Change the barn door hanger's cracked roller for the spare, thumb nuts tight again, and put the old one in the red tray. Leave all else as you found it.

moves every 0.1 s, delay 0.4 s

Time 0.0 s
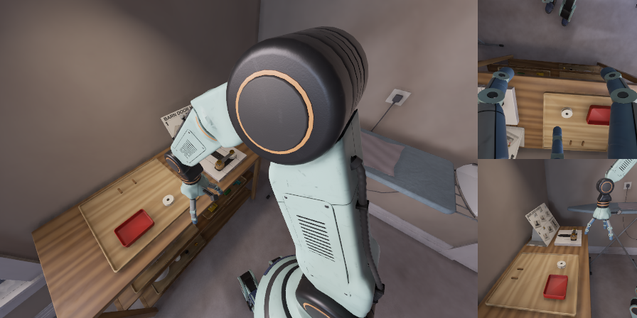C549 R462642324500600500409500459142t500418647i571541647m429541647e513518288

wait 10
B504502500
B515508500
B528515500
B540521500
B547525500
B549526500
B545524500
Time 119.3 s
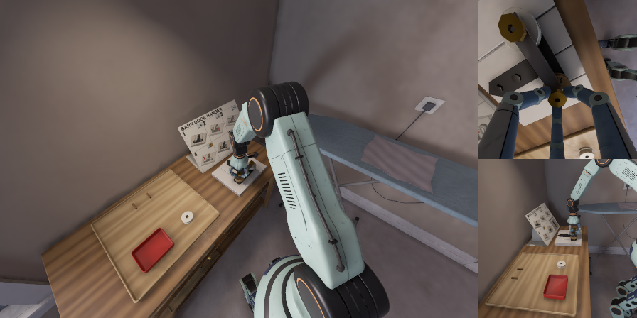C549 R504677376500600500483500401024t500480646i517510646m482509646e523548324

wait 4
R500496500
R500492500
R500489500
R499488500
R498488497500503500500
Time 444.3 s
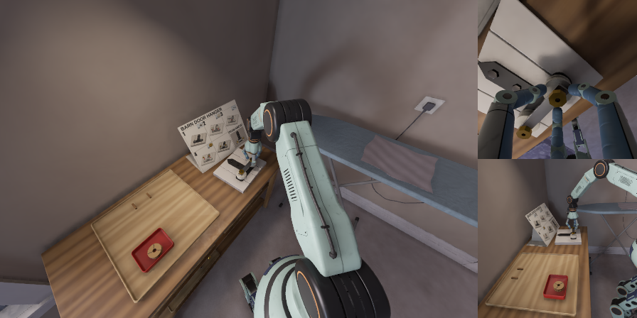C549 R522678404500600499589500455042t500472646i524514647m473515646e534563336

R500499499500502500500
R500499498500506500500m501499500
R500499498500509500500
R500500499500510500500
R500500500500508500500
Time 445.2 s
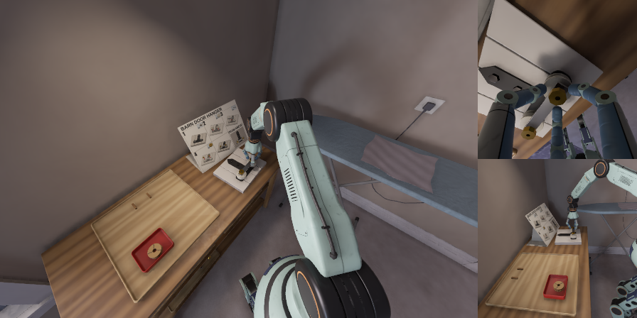C549 R522678403500600499583500445041t500472647i524514647m476514646e534562336

R501500501t500511496i487492495m513493495
Rt500506500i496498500m504498500
Ri498499501m502499501
Rt500502499i496498499m504498499
R500501500t500513493i483490490m518490490
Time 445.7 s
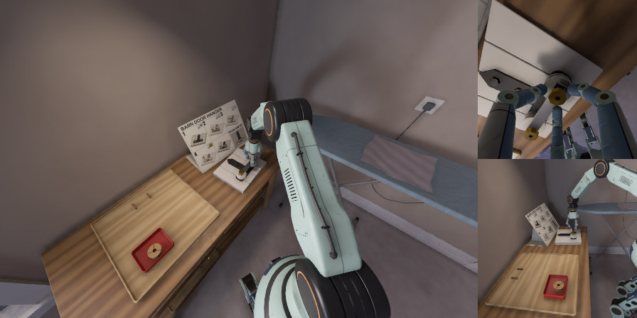C549 R522678403500600499582500442038t500474647i523514646m477513646e534562336

Rt500522487i472484481m528484480
Rt500523487i472484480m529483479
Rm527483480
Ri474484481
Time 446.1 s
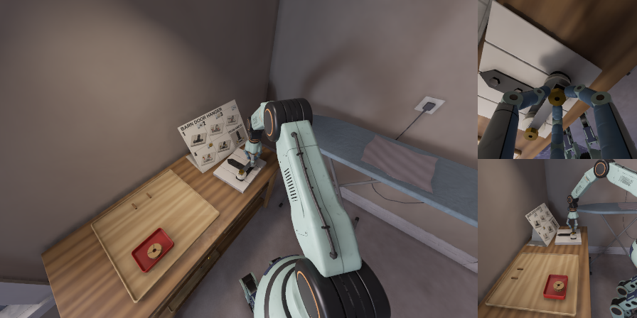C549 R523678404500600499582500442027t500479646i518511646m481511646e534562336

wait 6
R500498501500502500500
R500498501500505500500i475484482m526482480
R500499501501506500500
R500499501501506500500
R499498501500506500500
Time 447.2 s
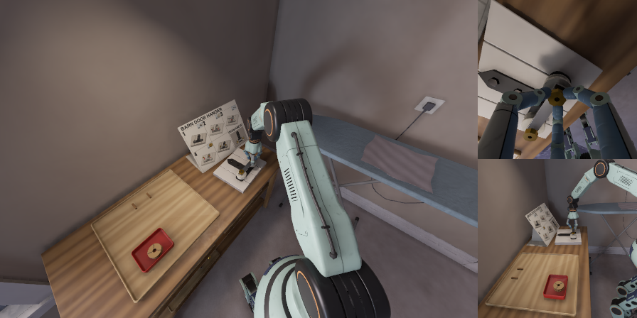C549 R523678403500600499581500442022t500481645i515510644m484510644e534562336

R499499501500506500500
R500499501500506500500
R500498501500506500500
R500498501500506500500
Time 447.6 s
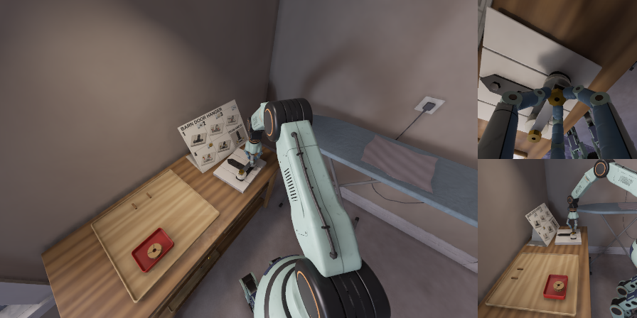C549 R523678403499600500576500435022t500481645i516509644m484510644e534562336

R500498501500506500500t500522487m526480479
R499498501500507500500
R500499501500507500500
R500498501501506500500
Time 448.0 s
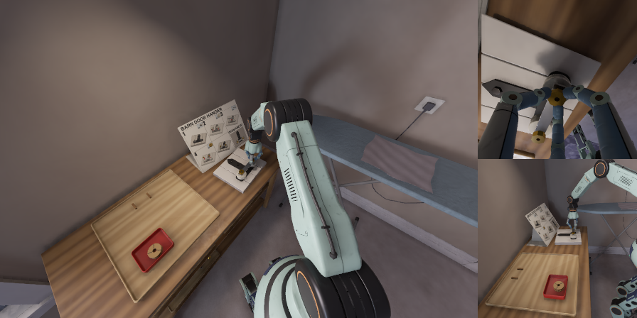C549 R523678403500600500571500429022t500481645i516509644m484511644e534562336

R500498501501506500500
R500498501500506500500
R500498501500506500500
R500498501500506500500i474486483m525479479
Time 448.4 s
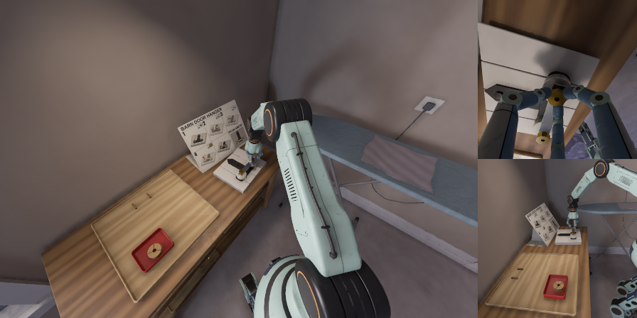C549 R523678403499600500564500423022t500481644i516509644m484511644e534562336

R500498501500507500500
R500499501500507500500
R500499501500506500500
hold
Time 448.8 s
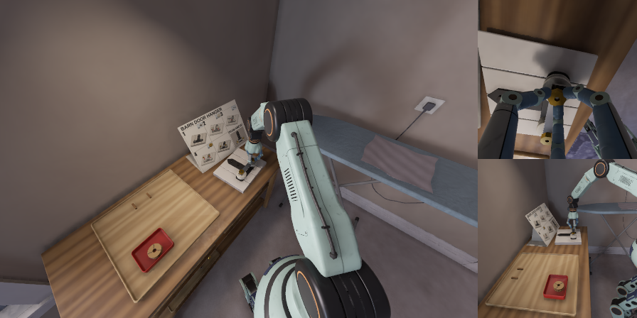C549 R523678403500600500557500418022t500481644i516509644m485511644e534562336

hold
Rt500517491i480489488m520483485
Rt500506497i493496497m507494496
Rt500499500i501500500m499500500
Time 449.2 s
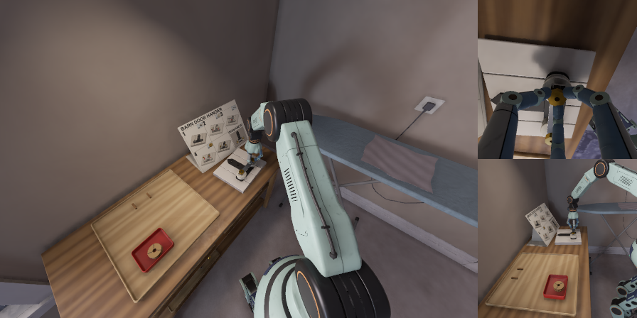C549 R523678403500600499550500414022t500481644i516509644m485511644e534562336

Rt500497500i502502500m497501500
R500499501t500497500i502502500m497501500
hold
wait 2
R500500500500499500500
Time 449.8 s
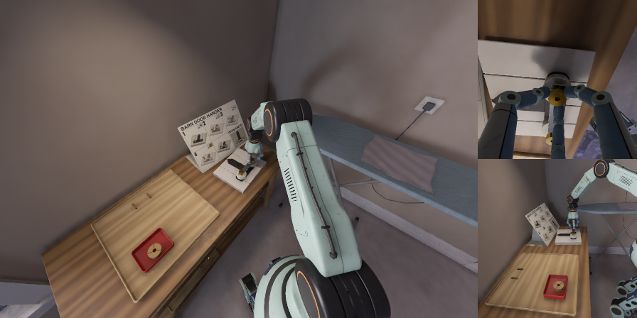C549 R523678404500600500550500413028t500478645i519511645m482513645e534562336

R500499500500494500500
R500499499500487500500
R500499499500474500500
R500500500500463500500t500499500i502501500m499500500
R500500501500457500500t500498501i503501501m498501501
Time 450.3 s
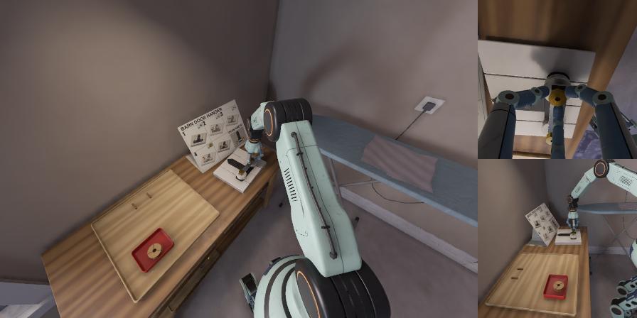C549 R523678404500600500551500414030t500477645i519512645m481513645e534562336

R500500500500458500500t500497501i502501501m497500501
R500500500500470500500t500497502i502501502m497500502
R500501500500482500500i501501501
R500501500500492500500
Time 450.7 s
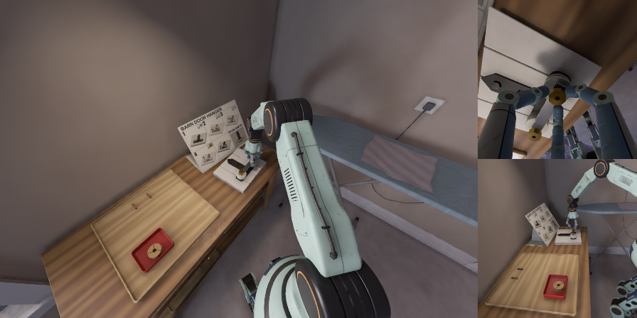C549 R523678404500600500583500444031t500477645i520512645m480513645e534562336

R500500500
hold
Rt500505500i495497500m505497500
hold
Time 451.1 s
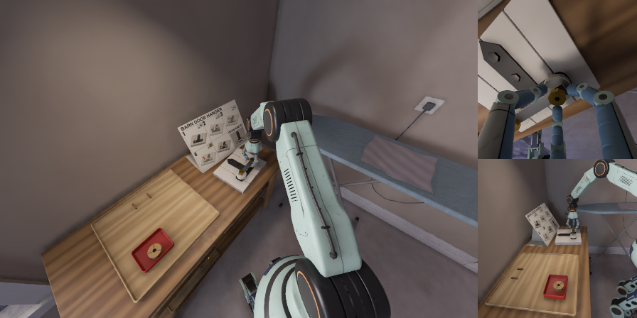C549 R523678404500600500598500480037t500473647i523513647m477513647e533562336

Rt500506500m505497500
Rt500505500i495497500m505497500
Rt500505500i495497500m501500500
Rt500505498i493496497m508496497
Rt500516492i480488488m521488488
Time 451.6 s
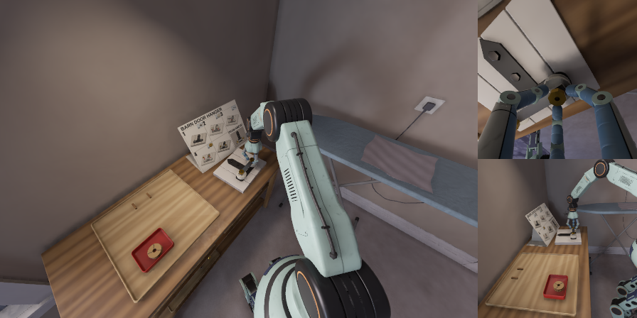C549 R523678404500600500598500480030t500477647i520512647m480511647e533562336

Rt500521488i475485482m527484482
Rt500520489
Rm524485484
Rt500519490i477485484
Rm524484484
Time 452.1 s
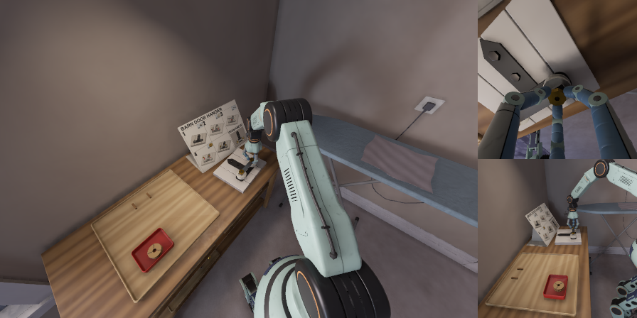C549 R523678404500600500598500480024t500481647i516510647m482511647e534562336

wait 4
R500499500500502500500
R500499500500505500500
R500499500500506500500
R500499500500506500500t500522488i474484481m526482481
R500499500500506500500t500524486i471483478m529480478
R500499500500506500500t500527484i468482475m531478475
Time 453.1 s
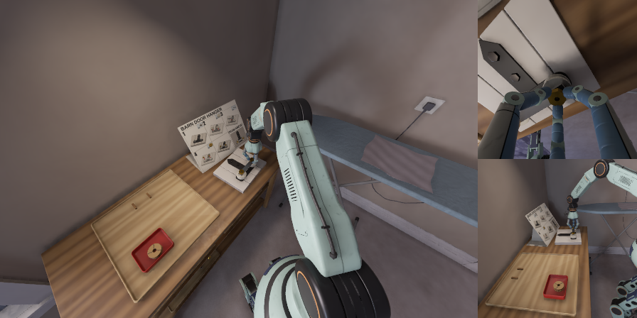C549 R523678404500600499598500478022t500481646i516510646m483511646e534562336

R500499500501506500500m530477475
R500499501501506500500i467483474
R500499501500506500500
R500499501500507500500
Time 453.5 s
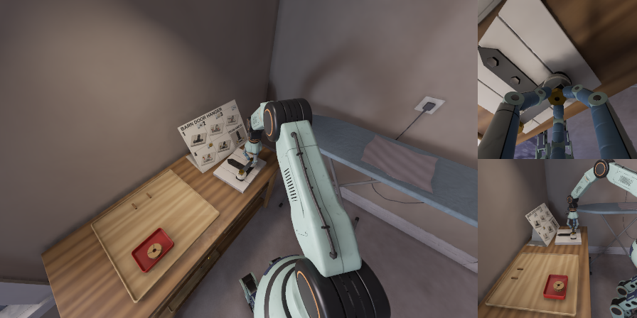C549 R523678403500600499595500470022t500481646i517509646m485511646e534562336

R500499501500507500500m528476476
R500499501500506500500
R500499501500504500500
R500499501500503500500i466484475m528475476
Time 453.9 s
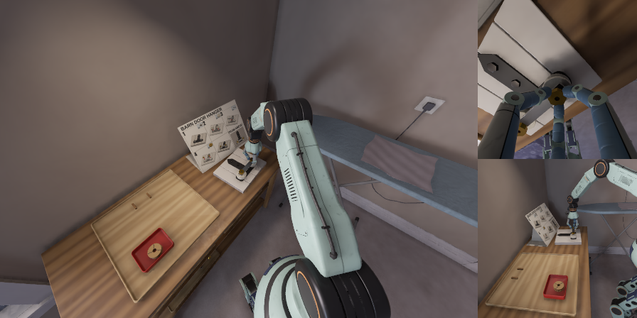C549 R523678403500600500593500462022t500481646i517508646m485512646e534562336

R500499501500503500500
R500499501500503500500m527474475
R500499501500503500500
hold
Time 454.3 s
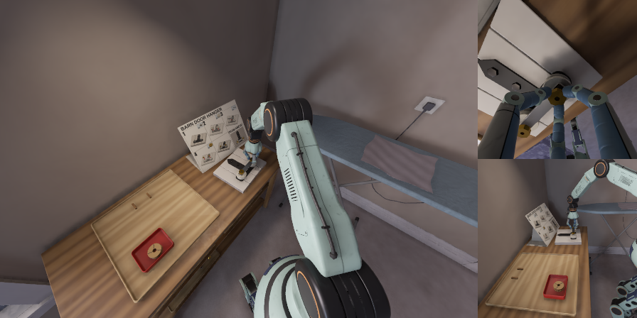C549 R523678403500600500590500456022t500481646i517508646m485512646e534562336

R500499501500502500500
R500499501500503500500
R500499501500503500500i466485474m527473475
R500499501500503500500
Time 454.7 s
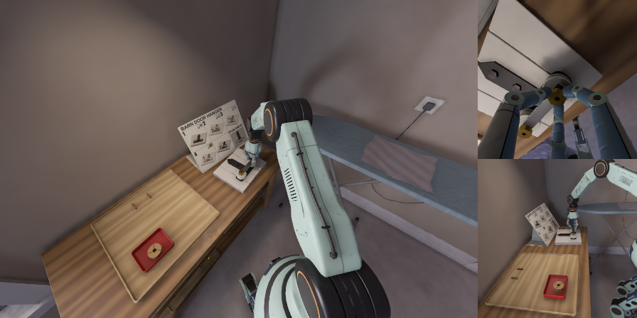C549 R523678403500600500588500453022t500481646i517508646m485511646e534562336

R500499501500503500500
R500499501500503500500
hold
R500499501500503500500i466485475m526472475
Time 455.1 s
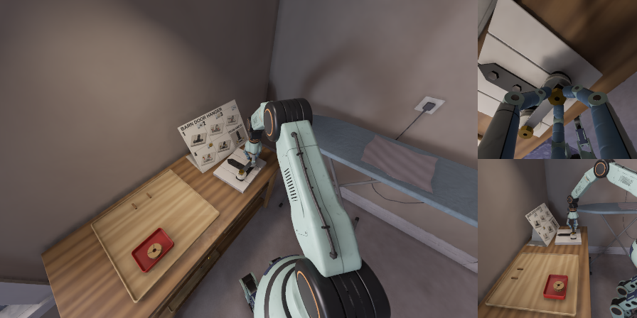C549 R523678403500600499587500451022t500481646i516508646m485511646e534562336

hold
R500499501501503500500
R499499501501503500500
R499499501500503500500
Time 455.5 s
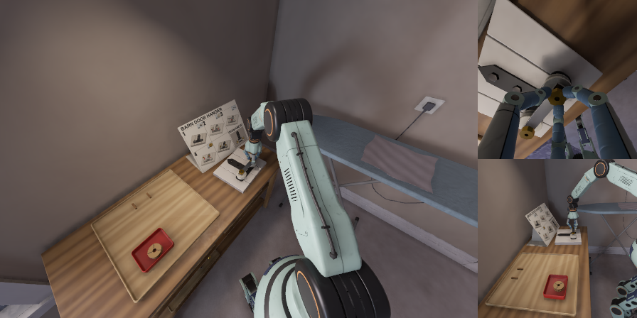C549 R523678403499600499586500448022t500481646i516509646m485511646e534562336

R500499501500503500500
R500499501500503500500
R499499501500503500500
R499499501500503500500t501527483i466486475m526471475
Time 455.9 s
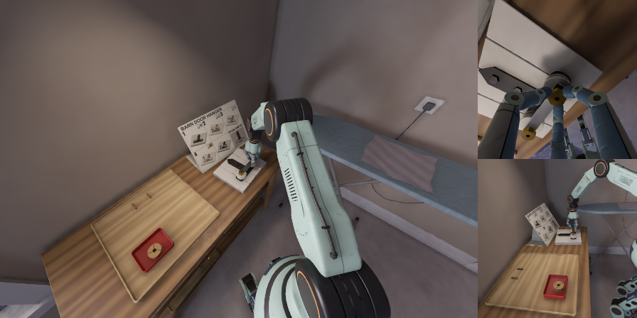C549 R523678403499600500584500446022t500481646i516509646m485511646e534562336

R499499501500503500500
R499499501500503500500
R500499501500503500500
R500499501500503500500
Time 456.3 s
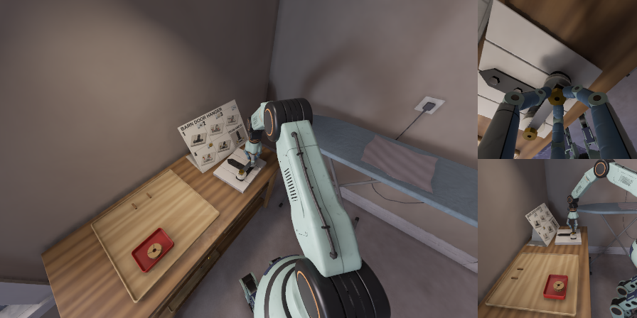C549 R523678403499600500582500443022t500481646i516509646m485511646e534562336

R499499501500503500500
R499499501500503500500t501527484i466487476m525470475
R500499501500503500500
R500499501501503500500
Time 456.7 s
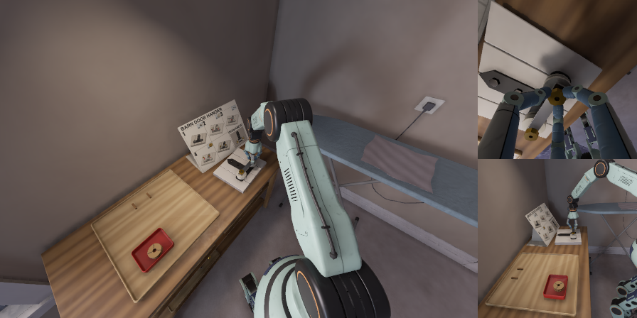C549 R523678403499600499581500441022t500481646i516509646m484511646e534562336

R499499501501503500500
R499499501500503500500
R500499501500503500500
R500499501500504500500
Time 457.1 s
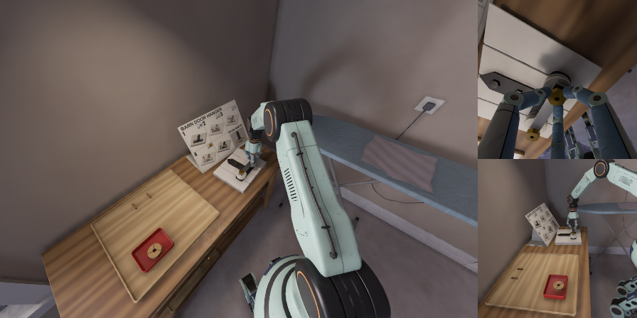C549 R523678403500600499579500439022t500481646i516509646m484511646e534562336

Ri466484474m528482478
R501499498500503500500t501524485i467479472m520503492
Rt500521488i475476477m525505489
hold
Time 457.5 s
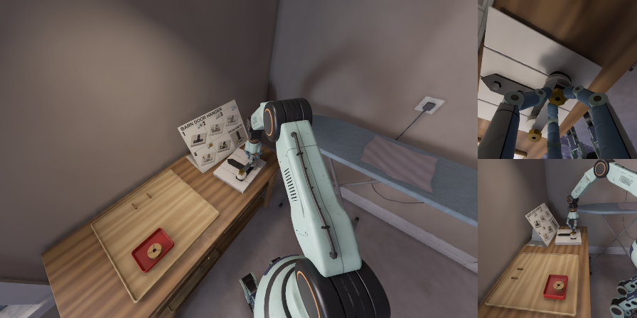C549 R522678404500600500577500437022t500482645i515511646m480497644e534562336

Rt500518489m525504488
R498500497499500500500
hold
hold
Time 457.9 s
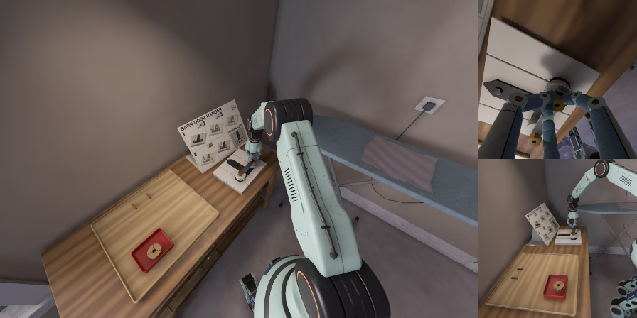C549 R523678404499600501575501434011t500491642i506514644m490488637e534562336

Rt500513492i481482485m519500490
R498499497t500505498i493493496m507500498
R498498497t500499500i501500500m499500500
R498496497
R498495497t500499499i502500499m498501500
R499494498t500502499i498499499m501500500
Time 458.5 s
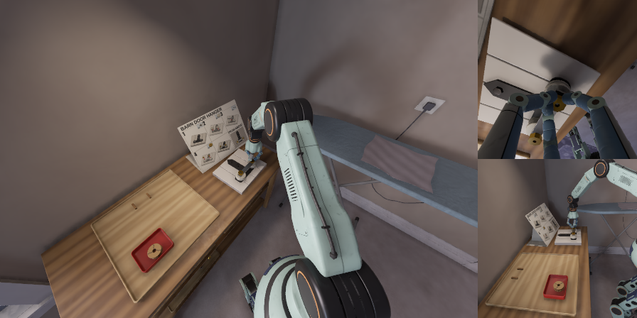C549 R523678404499600500575501434011t500491642i506514644m490488637e534562336

R499495497t500496500i504501500m496506502
R499495496t500491502i509500501m494512505
R499496495500495500500t500488503i512500502m489514507
R499498495500490500500t500490503i510498502m493516506
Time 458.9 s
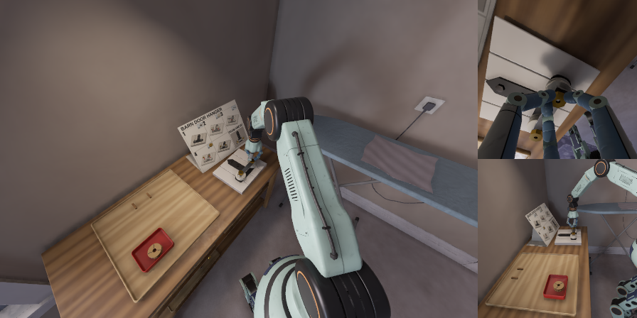C549 R523676404499600500575500434016t500488643i509515644m487488638e534561336

R500500495500487500500t500491501i508500501m493514504
R500500496500486500500t500494501i506500501m496511502
R500500497500490500500m497507501
hold
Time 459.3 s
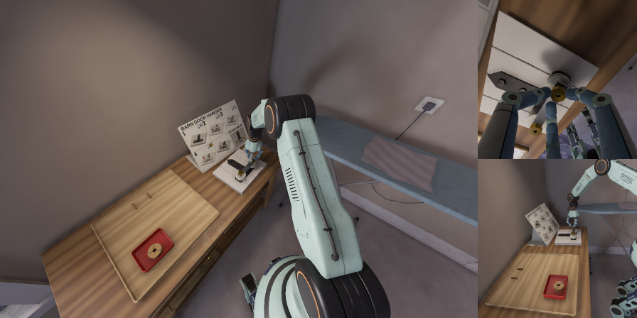C549 R522674402499600500578500438027t500479645i517515646m480500643e534559334

hold
hold
R501502501
R501504502
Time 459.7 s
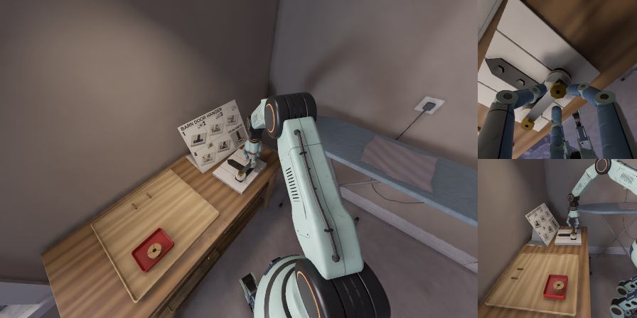C549 R522674400499600500587501451040t500472647i524514647m476513646e533557333

R501506502
R500507501t500501499i499499499
R500507501t500505499i494496498m505498499
R500506500t500501500i499499500m500501500
R500503500t500505499i494496498m506497498
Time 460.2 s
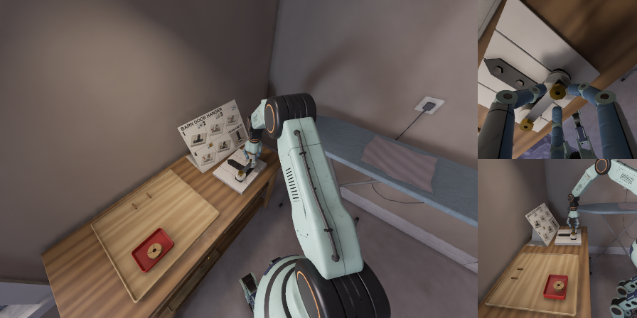C549 R522675401499600500587501451041t500471647i525514647m475514646e534558334

Rt500498501i502502501m499501501
Rt500504501i497499501m503498501
Ri498499501
Rt500505500m504498500
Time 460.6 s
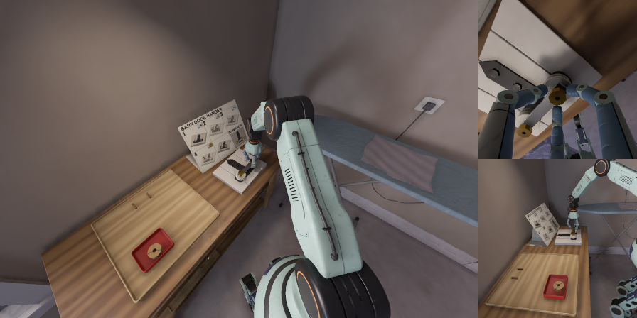C549 R522678401499600500587500451035t500474646i521512646m477513646e533560335

Rt500506500i496497500m504497500
Rt500506500i500499500m504497500
Rt500501500m504497500
Rt500511494i487492493m513493493
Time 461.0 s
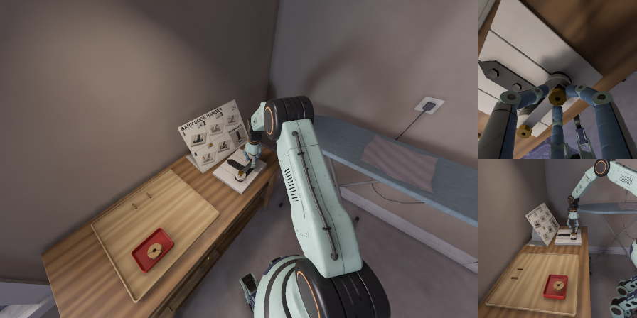C549 R522678401499600500587500451031t500477647i520512647m479512647e533560335

Rt500519489i476486485m522487485
Rt500521488i474485483m524486483
Ri475485485m523486485
Ri477485485
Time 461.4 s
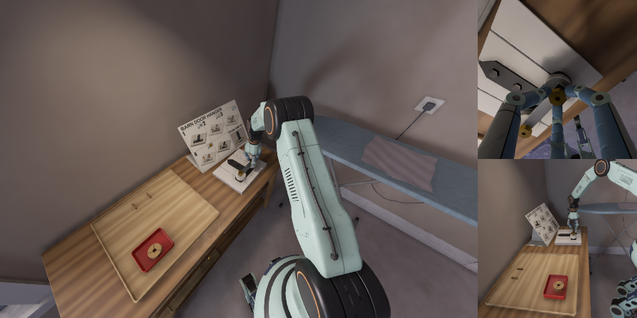C549 R522678401499600500587501451026t500480648i519511647m482511647e533560335

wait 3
R500499500500502500500
R500499500500503500500
R500499500500503500500
R500499500500503500500
R500499500500504500500
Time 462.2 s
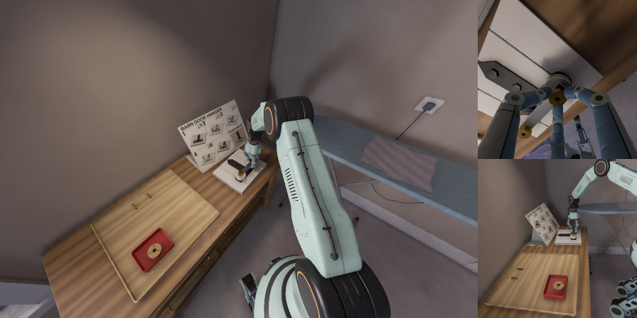C549 R522678401499600500587501451022t500482646i517511646m484510646e533560335

R500499500500504500500
R500499500500503500500t500520490i477485485m521484485
R501499500500503500500t500522488i473484482m524482482
R501499500500504500500t500525486i470482479m527480479
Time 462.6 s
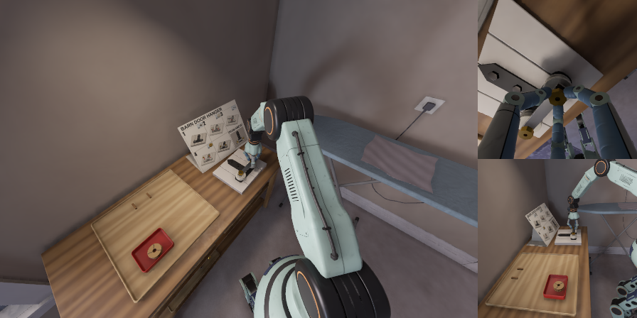C549 R522678401499600500585500447022t500482646i517510646m484511646e533560335

R500499500500504500500t500528483i467481476m529479476
R500499500500504500500i467482476m529478476
R500499500500504500500
Rm527477477
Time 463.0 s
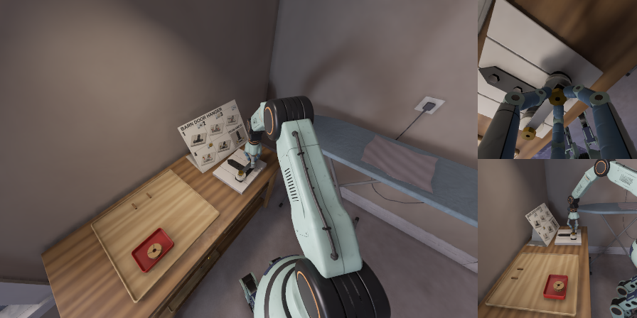C549 R522678401499600500582501443022t500482646i517509646m485511646e533560335

hold
hold
R501499501500502500500
R501499501500503500500
